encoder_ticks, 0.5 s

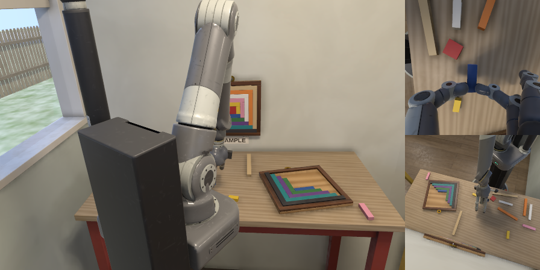R joints -8 25 21 134 -5 22 -13, 394 221 912, -1 16 -99, 83 55 8, 12, tips 0 -20 158, 30 106 171, 0 15 160, -30 106 171. Torso joints 805. Base. Camera -383 -481 1573, 66 63 -40, 67 -74 -6
1953,2328,2285,3568,1987,2303,1900,12,0,-20,158,30,106,171,0,15,160,-30,106,171,805,0,0,2048

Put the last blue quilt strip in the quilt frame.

2181,2434,2369,3399,1786,2521,1374,0,0,-18,157,30,107,171,0,12,158,-30,106,170,805,0,0,2048
